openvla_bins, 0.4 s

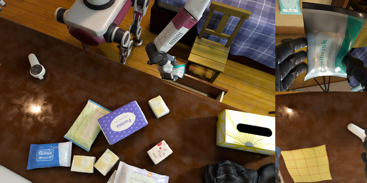R -550 -321 674, -3 35 94, 91 40 -12, 126, tips 0 -75 145, 23 74 147, 0 74 147, -23 74 147. L 189 -106 1028, 49 28 83, 28 -95 15, 54, tips 0 42 145, 23 -30 147, 0 -30 147, -23 -30 147. Camera 1401, -1 -40 -92

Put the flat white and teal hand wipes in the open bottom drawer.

128 128 128 128 128 128 255 128 128 128 128 128 128 128 128 128 128 128 128 138 152 199 125 128 132 80 128 128 128 128 128 128 128 128 128 128 128 128
